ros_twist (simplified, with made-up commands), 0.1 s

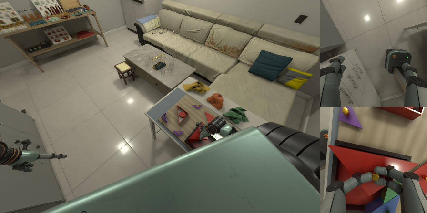R 275 -404 865, 15 -2 -99, 64 -76 11, 2, tips 0 -10 128, 12 9 131, -12 8 130. L 380 491 1029, 0 0 -100, 0 -100 0, 126, tips 0 75 145, 12 -74 147, -12 -74 147. Base. Head -20 56. Camera 119 -24 1635, 53 -19 -83, -34 -94 0

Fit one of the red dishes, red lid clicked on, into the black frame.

right_twist: {linear: {x: 0.012, y: 0.004, z: -0.051}, angular: {x: -0.03, y: -0.06, z: 0.01}}
right_gripper: {position: 0.000}
right_thumb: {thumb_x: 0.000, thumb_y: 0.000, thumb_z: 0.000}
right_index: {index_x: 0.000, index_y: 0.000, index_z: 0.000}
right_middle: {middle_x: 0.000, middle_y: 0.000, middle_z: 0.000}
left_twist: {linear: {x: 0.000, y: 0.000, z: 0.000}, angular: {x: 0.00, y: 0.00, z: 0.00}}
left_gripper: {position: 0.126}
left_thumb: {thumb_x: 0.000, thumb_y: 0.000, thumb_z: 0.000}
left_index: {index_x: 0.000, index_y: 0.000, index_z: 0.000}
left_middle: {middle_x: 0.000, middle_y: 0.000, middle_z: 0.000}
cmd_vel: {linear: {x: 0.000, y: 0.000}, angular: {z: 0.00}}
head: {pan: 0.00, tilt: 0.00}
